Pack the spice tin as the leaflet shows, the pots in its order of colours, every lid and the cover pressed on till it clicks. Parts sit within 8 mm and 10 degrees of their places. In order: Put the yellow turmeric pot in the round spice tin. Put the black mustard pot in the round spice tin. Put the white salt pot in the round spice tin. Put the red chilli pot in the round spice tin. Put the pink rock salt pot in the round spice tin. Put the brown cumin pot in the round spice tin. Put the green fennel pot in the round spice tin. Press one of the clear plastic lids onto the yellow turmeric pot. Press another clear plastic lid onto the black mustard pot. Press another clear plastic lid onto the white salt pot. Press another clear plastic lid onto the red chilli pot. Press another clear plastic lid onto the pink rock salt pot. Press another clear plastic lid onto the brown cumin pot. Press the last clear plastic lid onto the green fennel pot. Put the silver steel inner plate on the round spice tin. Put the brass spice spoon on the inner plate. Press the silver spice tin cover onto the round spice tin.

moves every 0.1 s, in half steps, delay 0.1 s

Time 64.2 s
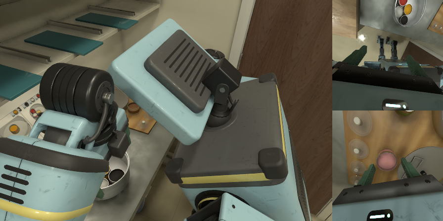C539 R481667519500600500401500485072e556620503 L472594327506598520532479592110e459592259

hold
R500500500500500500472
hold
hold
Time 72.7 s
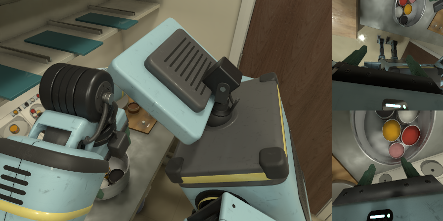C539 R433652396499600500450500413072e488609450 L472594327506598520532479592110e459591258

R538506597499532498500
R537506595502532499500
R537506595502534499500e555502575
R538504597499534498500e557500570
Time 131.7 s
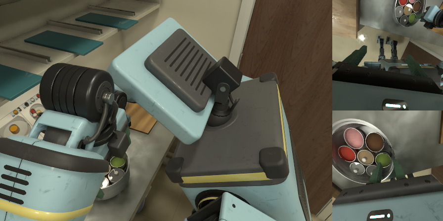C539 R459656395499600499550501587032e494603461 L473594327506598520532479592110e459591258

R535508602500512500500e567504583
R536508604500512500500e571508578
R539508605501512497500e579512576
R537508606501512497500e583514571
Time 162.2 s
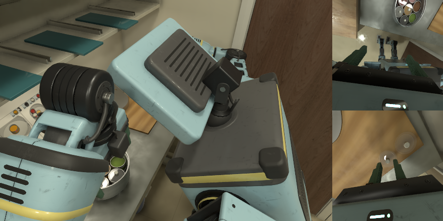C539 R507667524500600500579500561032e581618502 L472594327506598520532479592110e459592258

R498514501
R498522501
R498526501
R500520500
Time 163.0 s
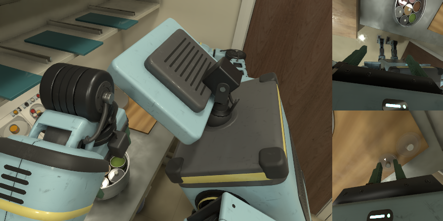C539 R507673525500600500579500561032e581619502 L472594327506598520532479592110e459592259

hold
R501500502
hold
hold
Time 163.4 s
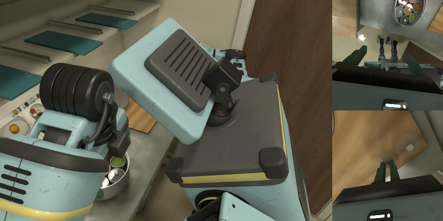C539 R507673525500600500579500561013e581619502 L472594327506598520532479592110e459592259

hold
R497494499
R497484499
R500468500
R502458499
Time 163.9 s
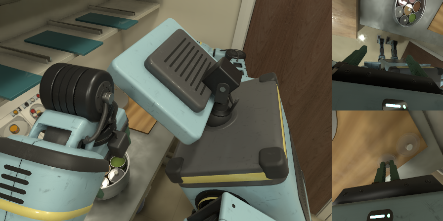C539 R507670525500600500579500561013e581618502 L472594327506598520532479592110e459592259

R502458499
R502464499
R500474500
R500484500
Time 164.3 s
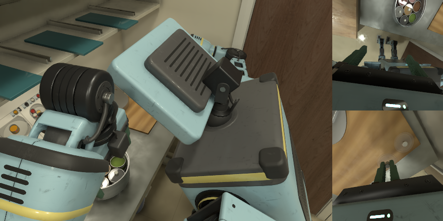C539 R507662525500600500579500561013e580618502 L472594327506598520532479592110e459592258

hold
hold
hold
R495496491
R488492479
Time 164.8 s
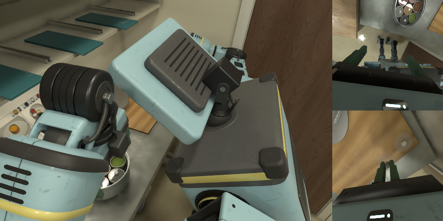C539 R507661525500600500579500561013e580617502 L472594327506598520532479592110e459592258

R479486457
R472480438
R462476420
R456474408
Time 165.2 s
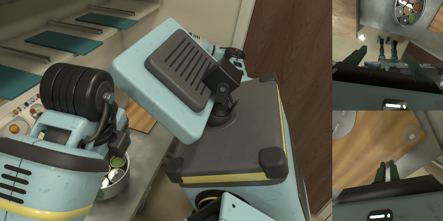C539 R503658516500600501579500561013e578617502 L473594327506598520532479592110e459592259

R454478404
R452484405
R451490403e441488502
R449494402e435486499
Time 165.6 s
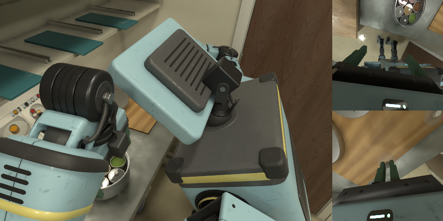C539 R493653496500600501579500561013e568615503 L472594327506598520532479592110e459591259

R449498402e430486497
R451502401e424490493
R451500401e422490487
R451502401e418490483
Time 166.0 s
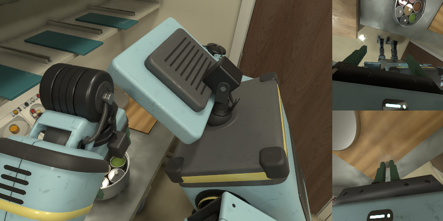C539 R483652475500600501579499561013e553613502 L472594327506598520532479592110e459591258

R451504403e416490477
R452504405e416490471
R452500405e415490464
R451500403e412490457
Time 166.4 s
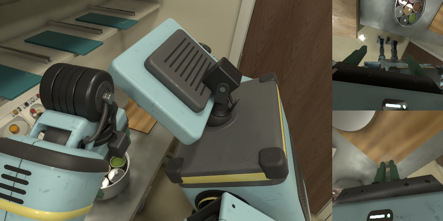C539 R472653454500600501579499561013e535610497 L472594327506598520532479592110e459592259

R451502403e415490452
R451504401
R451500403
R454498404
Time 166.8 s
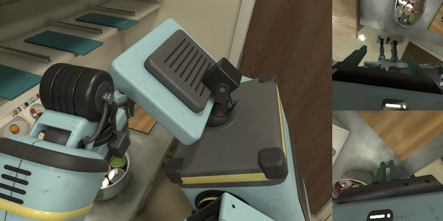C539 R462653433500600500579499561013e516608486 L472594327506598520532479592110e459592259

R454498404
R454500404e434492425
R458502409e443488426
R464500418
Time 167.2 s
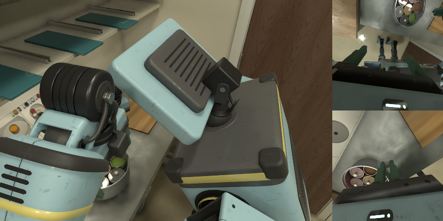C539 R450653410501600500579499561013e497606467 L472594327506598520532479592110e459591259

R469502431
R474500446
R482502464
R488502479
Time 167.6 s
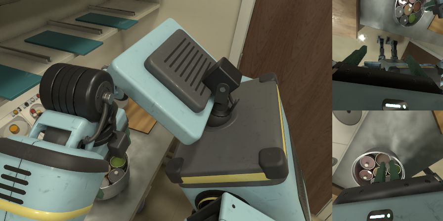C539 R445653397500600500579499561013e491606458 L472594327506598520532479592110e459592259

R494502490
R496500495
hold
R501500497
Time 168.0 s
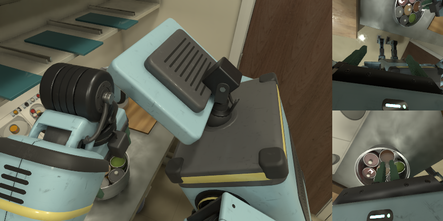C539 R443654394500600500579500561013e490607454 L472594327506598520532479592110e459592259

hold
hold
hold
R500510500
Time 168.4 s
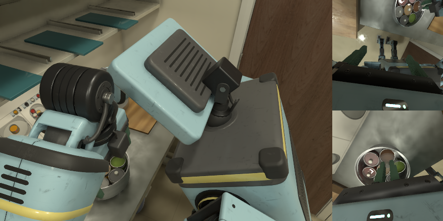C539 R443654394500600500579500561013e490607454 L472594327506598520532479592110e459592259

R499522498
R501534497
R501540497
R500534500
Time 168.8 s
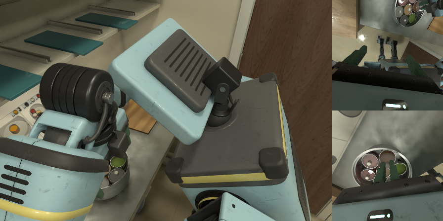C539 R443659393500600500579500561013e489609454 L472594327506598520532479592110e459592259

R500522500
hold
R499502498
hold
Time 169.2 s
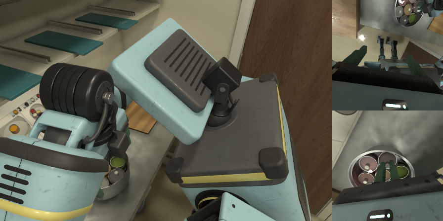C539 R443663393500600500579500561013e489612455 L472594327506598520532479592110e459592259

R498502501
hold
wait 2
R500502500
R499506503
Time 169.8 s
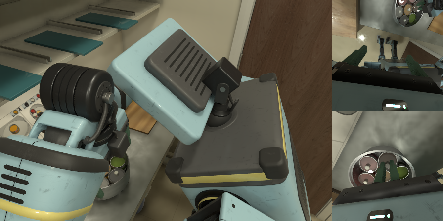C539 R443663393500600500579500561013e489612454 L472594327506598520532479592110e459592259

R499508503
R500510500
R499514498e499498498
R500516500
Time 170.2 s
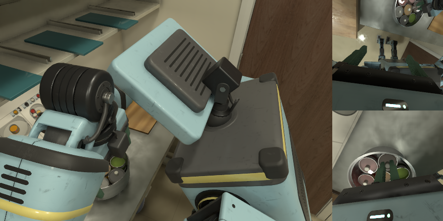C539 R443665394500600500579500561013e489613455 L472594327506598520532479592110e459592259

hold
hold
R498500501
R498490501
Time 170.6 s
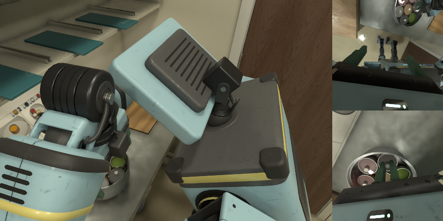C539 R443666393500600500579500561013e489612455 L473594327506598520532479592110e459592258

R500484500
R502486499
hold
hold
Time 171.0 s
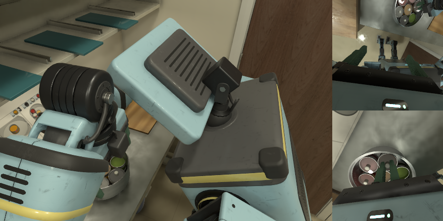C539 R443664393500600500579500561013e489611455 L472594327506598520532479592110e459592258

hold
R500506500
R500512500
R500512500
R500508500500500500514
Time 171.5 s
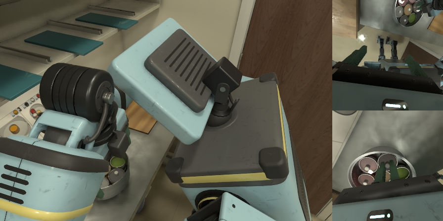C539 R443665393500600500579500561013e489612455 L473594327506598520532479592110e459591258

hold
hold
hold
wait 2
R498490501
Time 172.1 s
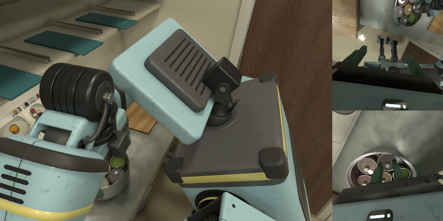C539 R443666393500600500579500561027e489612455 L472594327506598520532479592110e459591258

R499476503
R501462502
R503454503500500500505
R508460514
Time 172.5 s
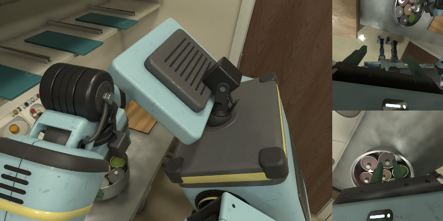C539 R443660394500600500579500561027e489610455 L472594327506598520532479592110e459592258

R514474531
R526486556
R537494578e543496571
R546500591e555496581
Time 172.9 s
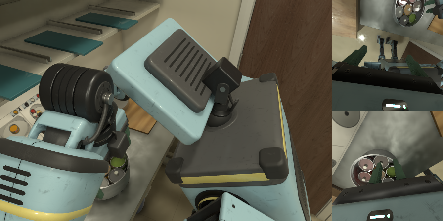C539 R448655405500600500579500561032e496608465 L472594327506598520532479592110e459591258

R550504596
R550508601
R549506603
R551504603
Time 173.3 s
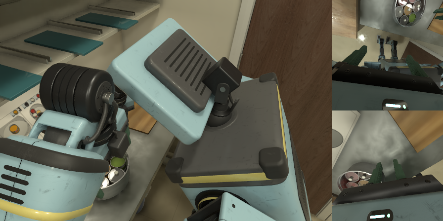C539 R457656423500600500579500561032e506609479 L472594327506598520532479592110e459592258

R550500601e587502565
R549502599
R548504601
R547508604
